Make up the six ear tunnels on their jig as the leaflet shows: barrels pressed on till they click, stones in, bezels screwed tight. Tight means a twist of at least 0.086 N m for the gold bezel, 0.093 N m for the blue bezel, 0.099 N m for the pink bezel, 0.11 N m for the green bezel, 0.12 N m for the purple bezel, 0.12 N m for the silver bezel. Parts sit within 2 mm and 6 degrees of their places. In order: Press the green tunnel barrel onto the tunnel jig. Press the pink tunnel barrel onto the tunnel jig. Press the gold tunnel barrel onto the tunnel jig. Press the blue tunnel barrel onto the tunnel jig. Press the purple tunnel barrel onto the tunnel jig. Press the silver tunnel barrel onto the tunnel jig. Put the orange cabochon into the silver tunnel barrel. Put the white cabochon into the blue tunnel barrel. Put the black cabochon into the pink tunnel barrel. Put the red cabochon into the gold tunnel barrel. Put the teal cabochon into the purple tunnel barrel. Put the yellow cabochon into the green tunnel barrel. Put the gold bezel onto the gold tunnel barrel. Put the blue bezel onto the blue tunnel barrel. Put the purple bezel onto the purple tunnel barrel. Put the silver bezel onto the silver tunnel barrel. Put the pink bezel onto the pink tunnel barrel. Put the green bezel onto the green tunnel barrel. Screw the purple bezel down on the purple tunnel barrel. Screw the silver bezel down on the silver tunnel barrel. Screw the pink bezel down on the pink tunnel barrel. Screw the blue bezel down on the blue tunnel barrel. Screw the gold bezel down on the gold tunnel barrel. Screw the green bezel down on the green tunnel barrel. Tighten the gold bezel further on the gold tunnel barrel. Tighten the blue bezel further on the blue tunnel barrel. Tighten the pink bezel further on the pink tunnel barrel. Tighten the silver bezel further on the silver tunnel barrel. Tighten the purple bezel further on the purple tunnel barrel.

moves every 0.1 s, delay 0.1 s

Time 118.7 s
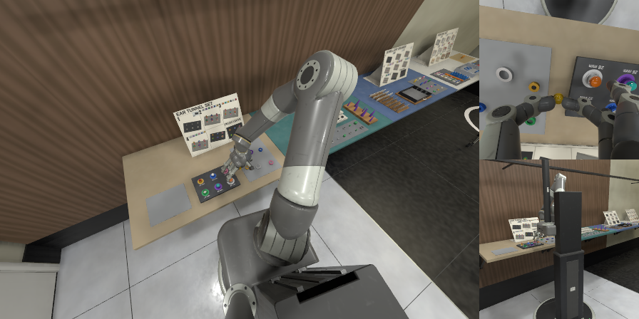C555 R497698371494600507415498448010t500482658i530595676m500514660r470596676e547547335

R457499470502500502500r500499501
R457499470502500502500
R458500470502500501500
R458500470502500501500
R457500470502500502500
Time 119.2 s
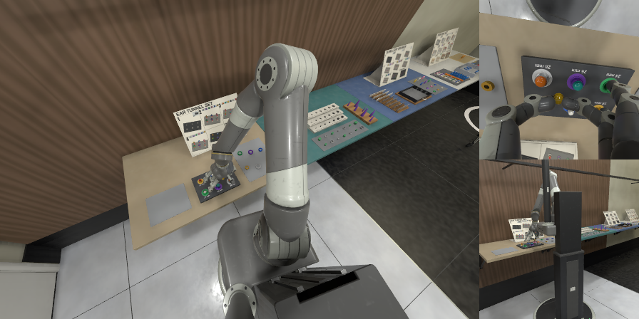C555 R473698355491599512415499448010t500482658i530595676m500514660r470595676e523542331

R459500471502500502500e464499489
R461501472
R468505477501500501500
R478510485
R487511492501499501500
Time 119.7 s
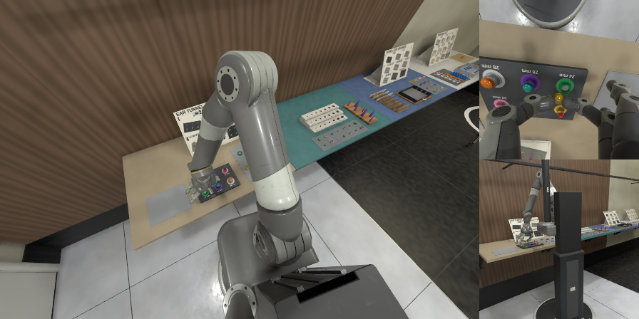C555 R453700340489598515415498448010t500482658i530595676m500514660r470595677e503542325

R493509500
R497505504500500501500
R499503503
R499502501
hold
